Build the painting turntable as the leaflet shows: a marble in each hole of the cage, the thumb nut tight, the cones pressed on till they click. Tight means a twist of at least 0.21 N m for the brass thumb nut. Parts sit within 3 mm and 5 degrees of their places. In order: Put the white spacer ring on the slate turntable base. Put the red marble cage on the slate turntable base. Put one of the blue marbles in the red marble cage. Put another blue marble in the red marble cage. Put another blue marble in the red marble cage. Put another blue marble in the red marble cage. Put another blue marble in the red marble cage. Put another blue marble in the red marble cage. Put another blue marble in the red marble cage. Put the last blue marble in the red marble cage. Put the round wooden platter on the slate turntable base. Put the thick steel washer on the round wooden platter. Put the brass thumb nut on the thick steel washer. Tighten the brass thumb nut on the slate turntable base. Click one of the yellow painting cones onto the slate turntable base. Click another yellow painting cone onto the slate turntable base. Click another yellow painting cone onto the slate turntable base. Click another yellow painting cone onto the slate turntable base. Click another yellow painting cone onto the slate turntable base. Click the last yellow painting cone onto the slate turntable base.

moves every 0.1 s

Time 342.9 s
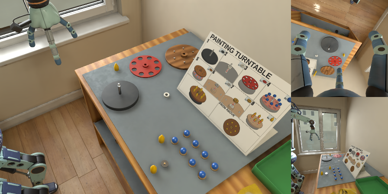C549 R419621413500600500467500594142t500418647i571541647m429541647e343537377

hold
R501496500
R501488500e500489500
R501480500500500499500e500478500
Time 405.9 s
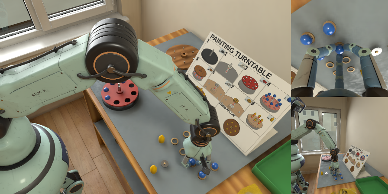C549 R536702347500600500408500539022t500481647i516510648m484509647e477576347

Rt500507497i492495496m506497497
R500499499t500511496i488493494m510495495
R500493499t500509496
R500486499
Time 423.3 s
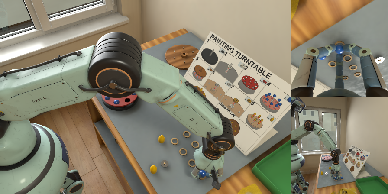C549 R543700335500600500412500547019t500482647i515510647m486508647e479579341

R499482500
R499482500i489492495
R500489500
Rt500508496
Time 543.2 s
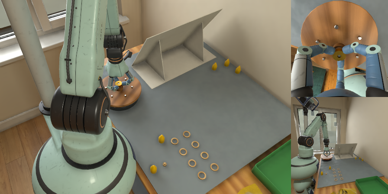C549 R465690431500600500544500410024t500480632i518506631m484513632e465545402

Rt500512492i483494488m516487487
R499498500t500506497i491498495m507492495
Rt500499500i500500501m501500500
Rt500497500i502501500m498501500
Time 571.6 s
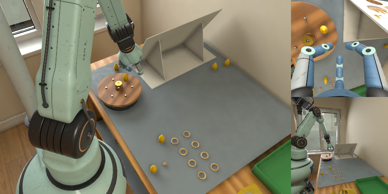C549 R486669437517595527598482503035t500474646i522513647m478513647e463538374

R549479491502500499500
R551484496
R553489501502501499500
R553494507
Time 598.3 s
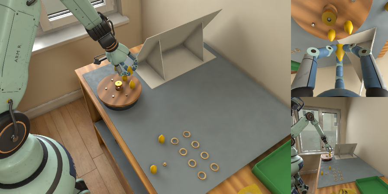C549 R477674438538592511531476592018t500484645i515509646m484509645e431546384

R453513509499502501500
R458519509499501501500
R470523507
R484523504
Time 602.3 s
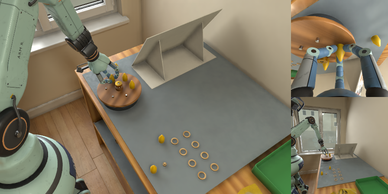C549 R455689442537592509533478592018t500485645i514510646m484510646e424555396

R500497499
hold
hold
R500501500499499500500t500515492i476487485m524488485
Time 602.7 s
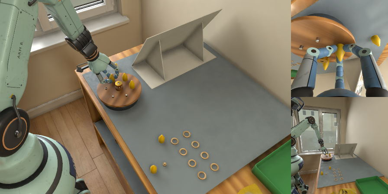C549 R455689442537593509533478592018t500485645i514509646m484510646e424554396

R500502500t500505498i491495496m509496496
R500502500500499499500t500499500i501500500m499501500
R501498500t500497500i502501500m498502500
R501486500499500501500t500495500i504502500m496502500
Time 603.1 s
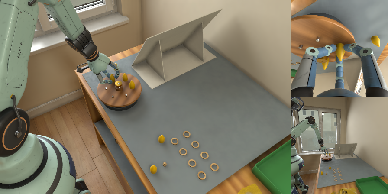C549 R456688442537592509532478592024t500482645i517511647m482511646e424554396

R500473504499500502500t500493500i506503500m495502500
R497471519498500506500t500494501i505502500m497501501
R493476535497500510500i503501500
R496493547496500514500
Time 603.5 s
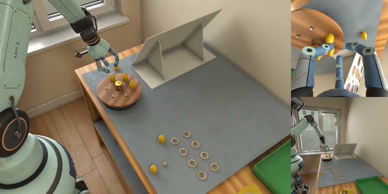C549 R454678450529595507534483593034t500476646i522513646m478513647e424551393

R502509551496499515500
R508519550497499515500t500499500
R511522546497500514500
R508524535498500511500
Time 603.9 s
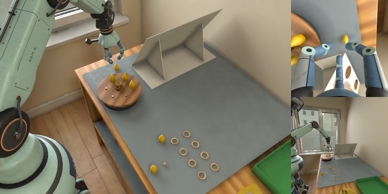C549 R457685473505600500536498593035t500475646i522513646m478512647e431568405

R505524523499500508500
R502515510
R501505502
hold
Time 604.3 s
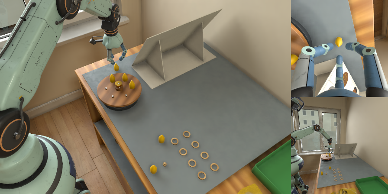C549 R457690477500600500536500593035t500475646i522513646m478512647e434578410

hold
R500510499
R500520498
R500524498
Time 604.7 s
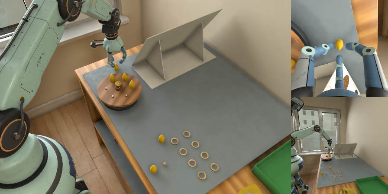C549 R457695477501600500536500593035t500475646i522513646m478512647e434580411

R501522498500500501500
R501519498
R500513500
R500507500
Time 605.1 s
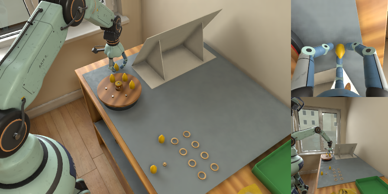C549 R458703476500600500536500593035t500475646i522513646m478512647e435585412

R500502500
hold
Rt500504500i496498500m505497500
hold
Rt500504500i496497500m505497499
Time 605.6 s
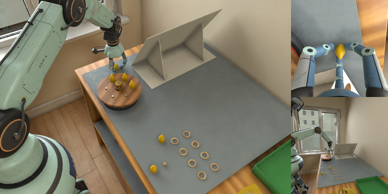C549 R458703476500600500536500593031t500477646i520512647m480511647e435586412

Rt500504500i496497500m505497499
Rt500504500i496497500m505497500
Rt500504500i496498500
Rt500499500i498499499m501500499
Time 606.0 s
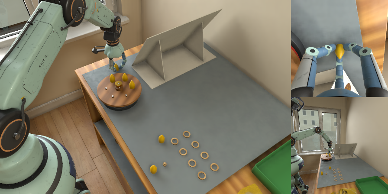C549 R458703476500600500536500593021t500481647i517509647m485508647e435586412

Rt500509496i487493493m513493493
Rt500518490i476487484m524487484
Rt500525486i470483478m530483477
hold
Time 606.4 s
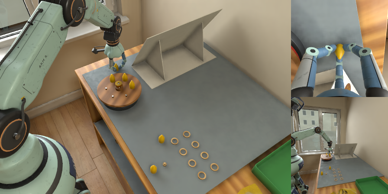C549 R458703476500600500536500593018t500483645i515509646m486507646e435586412

Rt500522487m529484478
R500499500
R500493500
R500486500
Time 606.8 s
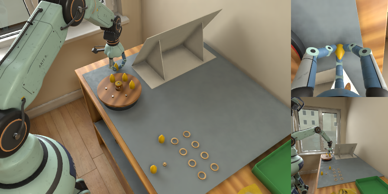C549 R458703476500600500536500593017t500483645i515509646m486507646e435585412

R500482500
R499482501
R499488501
R500496500
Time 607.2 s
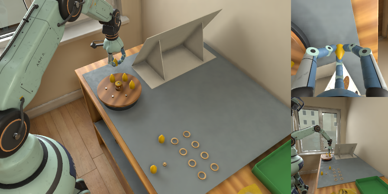C549 R457695477500600500536500593017t500483645i515509646m486507646e434581411

hold
hold
R502487493
R503473483
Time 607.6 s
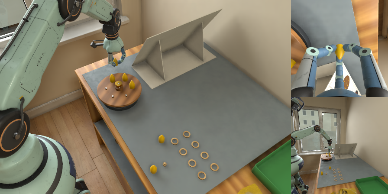C549 R458693475500600500536500593017t500483645i515509646m486507646e435578409

R504467471
R504469461
R505472457
R504476455499500500500
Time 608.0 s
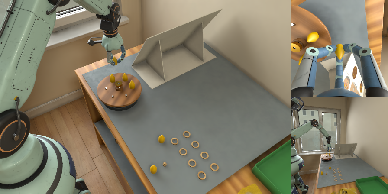C549 R459679460500600501536499593017t500483645i515509646m486507646e434561398

R503482452m530485478
R503488449
R502496447
R501504448
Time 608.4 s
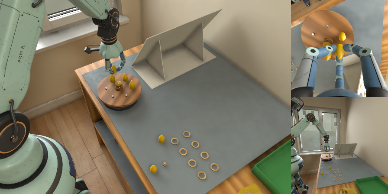C549 R460674438500600501536499593017t500484645i515509646m486508646e434548384

R500512450
R499519453
R500523467
R500522483
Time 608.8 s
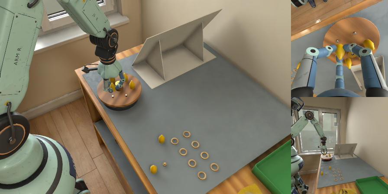C549 R460680420500600501536499593017t500484645i515509646m486508646e436545379

R500514493
hold
hold
R500500500
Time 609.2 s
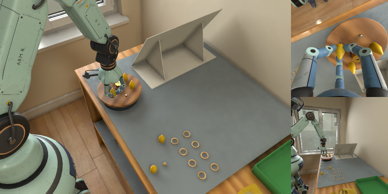C549 R460685417500600500536500593017t500484645i515509646m486508646e438547380

R500501500
R499504501
R498506502
R498504502
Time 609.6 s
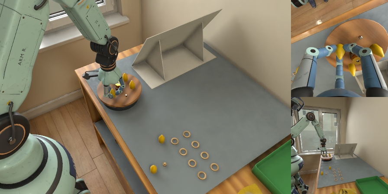C549 R459687417500600500536500593017t500484645i515509646m486508646e438548381

hold
R500500500
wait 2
R500501501
hold
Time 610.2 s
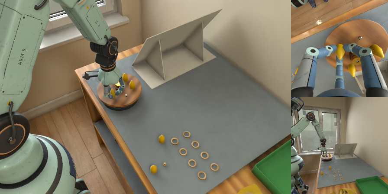C549 R459687418500600500536500593017t500484645i515509646m486508646e438548382

R500502501t500521488i471482478m530485477
R500504500
R500505500
R500504500
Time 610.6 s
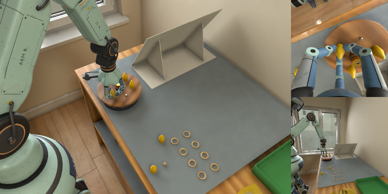C549 R459689418500600500536500593017t500484645i516509646m487508646e439549383

R500502500
R500501500
hold
hold
R500503500
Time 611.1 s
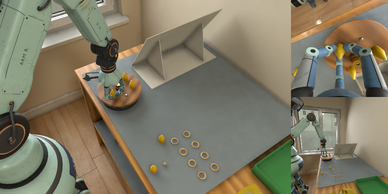C549 R459689418500600500536500593017t500484645i516509646m487508646e439549383

R500505500
R500506501
R500507501
R500507500i470484479m529486478
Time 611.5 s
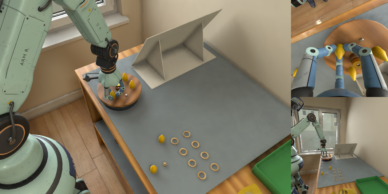C549 R459690418500600500536500593017t500483645i516508645m487507645e439550384

Rt500522487m528484479
hold
hold
R500501500
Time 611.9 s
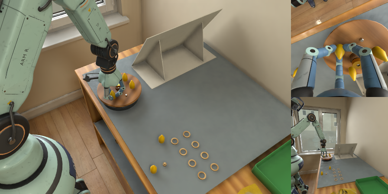C549 R459690418500600500536500593017t500483645i516508645m487507645e439550384

R500497500
R501497500
hold
R500499500
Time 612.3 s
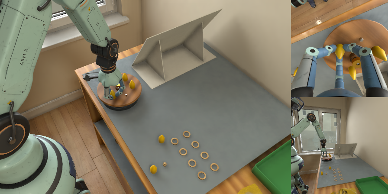C549 R459689418500600500536500593017t500483645i516508646m487507645e439550383

hold
Rt500517491i477487485m522488485
R500501500500499500500t500506497i491495496m508496496
R500502500500498500500t500499500i501500500m499500500
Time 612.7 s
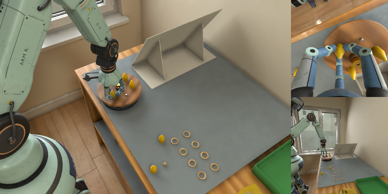C549 R459690418500600500535500594018t500483645i516509646m486507645e439550383

R501502500t500497500i503501500m498501500
R500499500t500496500i504502500m496502500
R500487500m497502500
R501475498i502502500m497502500
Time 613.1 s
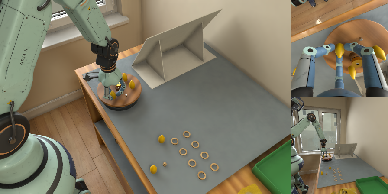C549 R459689418500600500534500594025t500479645i519510646m483508646e438548382

R507470485500499500500t500498500i502502500m496503500
R514471472t500498501m497503501
R518480463t500498501m497502501
R521490459499499500500t500498501
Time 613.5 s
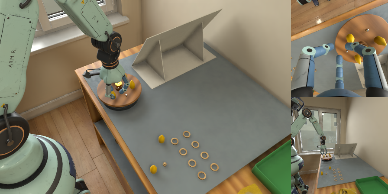C549 R463677410500600501533499594032t500476646i521512646m479511646e436540370

R522499458m499501500
R523503456
R524505455499499500500
R524506457
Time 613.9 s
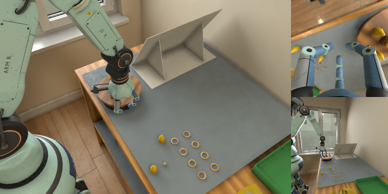C549 R474676388500600500532500595034t500475646i522512646m478512646e441538361

R524507457500499499500
R524508457500499499500
R525509456499499500500
R525509456499499500500
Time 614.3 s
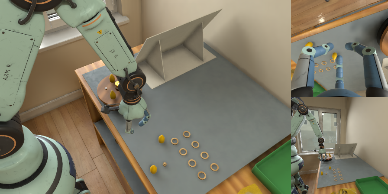C549 R482679372500600501530499595034t500475646i522512646m478513646e448539353

R525509457499499499500
R524509459499499499500
R524510460
R523512461499499500500
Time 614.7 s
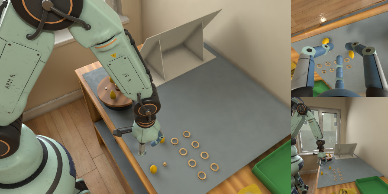C549 R494684351500600501529499596034t500475646i522512646m478513646e457543344

R518515469
R512516479
R506510489
R501503497
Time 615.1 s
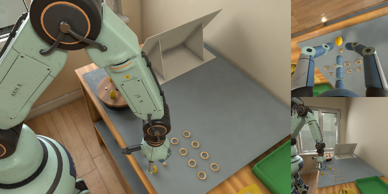C549 R500689341499600500528500596034t500475646i522512646m478513646e463548339

hold
hold
R501511501
R501522500
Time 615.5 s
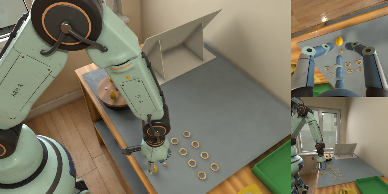C549 R500691340500600500528500596034t500475646i522512646m478513646e465549339

R500526500
R500525499500500499500
R499520499
R499514499
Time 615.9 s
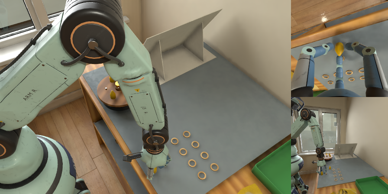C549 R500702340500600500528500596034t500475646i522512646m478513646e472556340

R500507500
hold
hold
Rt500505500i496498500m504498500
hold
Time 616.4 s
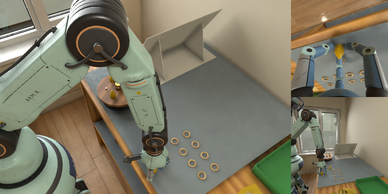C549 R500703340500600500528500596034t500475646i522512646m478512646e473558340

Rt500505500m504498500
Rt500505500i496498500m504498500
Rt500505500m504498500
R500501500t500505500i496498500m504498500
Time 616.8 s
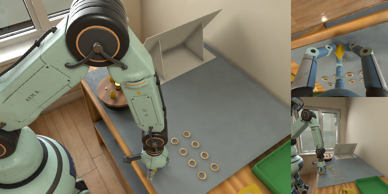C549 R500703340500600500528500596023t500482647i517510646m483510647e473558340

Rt500504498i495497498m505497498
Rt500513493i483490490m517490490
R500499500t500522487i473484481m527484481
R500493500t500524486i471483478m529483478
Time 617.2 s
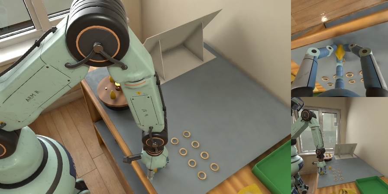C549 R500703340500600500528500596018t500484646i515509646m485509646e473558340

R500486500t500523486
R500482500i472484479
R500482500
R500489500t500522487
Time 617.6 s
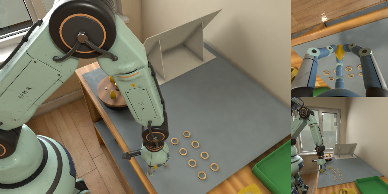C549 R500696340501600500528500596017t500485645i515509645m485509646e469552339

hold
hold
R496491512500503500500
R491483526500506500500
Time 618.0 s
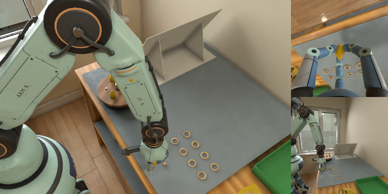C549 R498693344500600500531500595017t500485645i515509645m485509646e467550341

R486484539500509500500
R484489546500511500500
R483490550500513500500
R483491551501515501500
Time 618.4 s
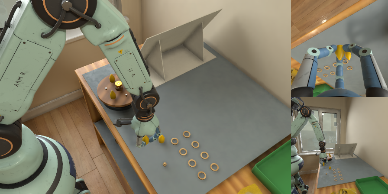C549 R493688361501600499545500589017t500485645i515509645m485509646e459546351

R483493551501515501500
R483494551501515500500
R482495550501515500500
R481495549501515501500
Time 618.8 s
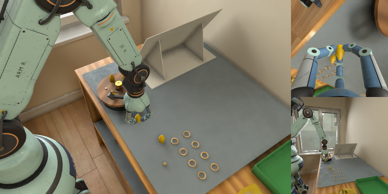C549 R485685386501600499566500575017t500485645i515509645m485509646e452545362

R481495551501515501500
R482495552501515500500
R481496552501514500500
R481497549501512501500
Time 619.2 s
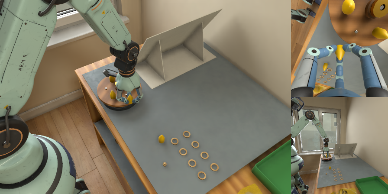C549 R478683405501600499579500561017t500485645i515508645m485509646e446546373

R485503540501509501500
R490508529501506500500
R496506515501503500500
hold
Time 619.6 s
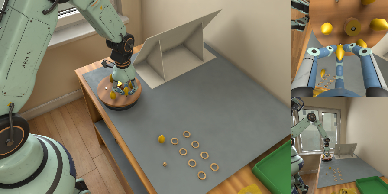C549 R473685419500600499585500553017t500485645i515508645m485509646e444550380

hold
hold
R500505501
R499509501
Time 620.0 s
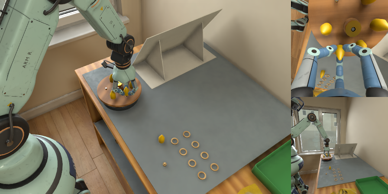C549 R473686419500600500585500553017t500485645i515508645m485509646e444551381

R499507501
hold
Ri471485480m529483478
hold
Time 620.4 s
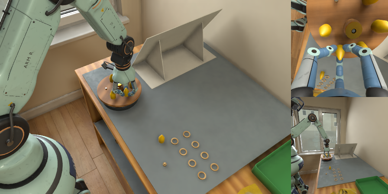C549 R473688419500600500585500553017t500485645i515509645m485509646e445552382

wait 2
R500500501
R500502501
R500503501
R500504501
